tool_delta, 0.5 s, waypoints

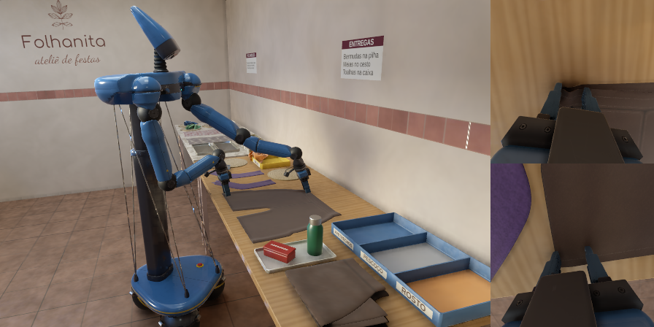R -131 704 1869, 15 99 4, 28 0 -96, 48. L 327 702 1871, 29 96 2, 7 0 -100, 41. Base. Camera 720, -1 28 96, 100 4 0

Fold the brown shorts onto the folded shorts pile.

R500500503500500500485 L497498507501500500492 B500500500
